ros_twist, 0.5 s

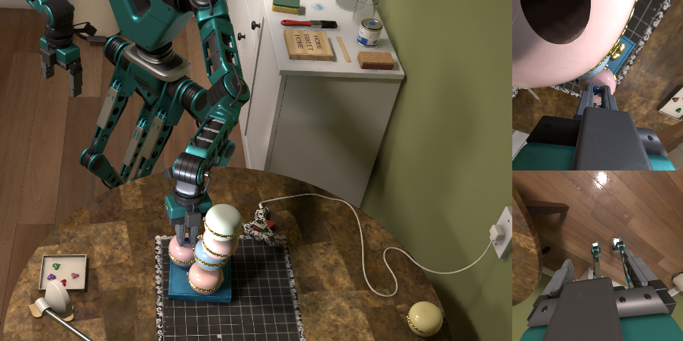R 407 50 188, 0 0 -100, 0 -100 0, 94. L 512 588 97, 4 6 -100, 86 -50 0, 18. Camera 1373 1267 1368, -62 -38 -68, -62 78 13

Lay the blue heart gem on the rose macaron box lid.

right_twist: {linear: {x: 0.000, y: 0.000, z: 0.000}, angular: {x: 0.00, y: 0.00, z: 0.00}}
right_gripper: {position: 0.094}
left_twist: {linear: {x: -0.001, y: -0.002, z: 0.012}, angular: {x: 0.00, y: 0.00, z: 0.00}}
left_gripper: {position: 0.031}
